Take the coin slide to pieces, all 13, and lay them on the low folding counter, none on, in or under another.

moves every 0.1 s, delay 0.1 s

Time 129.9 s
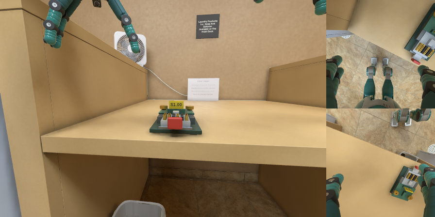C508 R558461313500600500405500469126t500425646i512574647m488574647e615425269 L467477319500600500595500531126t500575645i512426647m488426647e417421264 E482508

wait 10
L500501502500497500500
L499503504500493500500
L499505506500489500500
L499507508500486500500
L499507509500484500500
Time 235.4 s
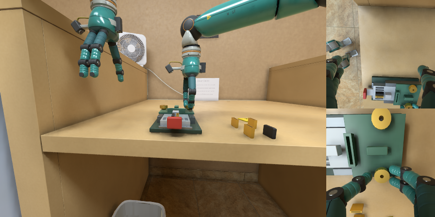C508 R523513360500600500518500598029t500477645i512523647m488523647e583449316 L464491337500600500512500599126t500575645i512426647m488426647e427427272 E482508

R499500501500552500500e498494499
R499500501500552500500
R499500501500552500500
R500501501500552500500
R500500501500552500500e499494498
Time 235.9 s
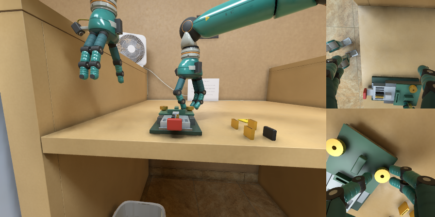C509 R522512361500600500591500541029t500477645i512523647m488523647e582447317 L464490338500600500512500599126t500575645i512426647m488426647e427426273 E482508

R500500501500552500500
R500499501500551500500
R500499501500552500500
R500500501500552500500e499494498
R501501501500552500500
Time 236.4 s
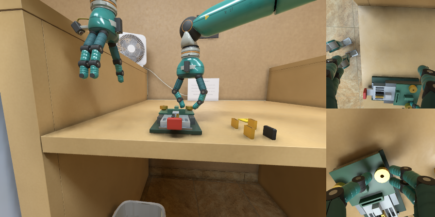C508 R522513361500600500585500448029t500477645i512523647m488523647e581446315 L464491337500600500512500599126t500575645i512426647m488426647e427427272 E482508

R501500501500552500500
R501500500500552500500
R501500500500552500500e498493498
R501500500500552500500
R501499500500552500500
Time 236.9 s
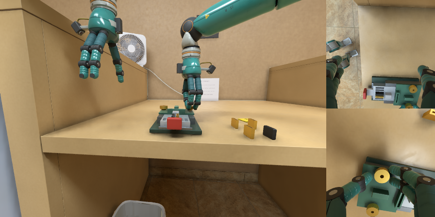C508 R523513361500600500505500400029t500477645i512523647m488523647e580443315 L464492337500600500512500599126t500575645i512426647m488426647e427427272 E482508

R501499499500551500500
R501501499500551500500
R501501499500552500500e497493498
R501501499500552500500
R500500499500552500500
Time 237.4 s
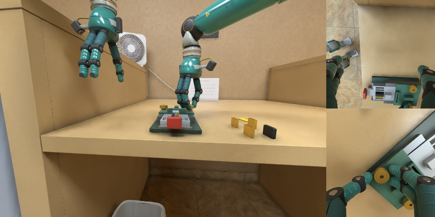C508 R523513361500600500421500438029t500477645i512523647m488523647e579440314 L464491337500600500512500599126t500575645i512426647m488426647e427427272 E482508

R500501499500550500500
R500502500500541500500
R500501500500530500500
R500500500500516500500
hold
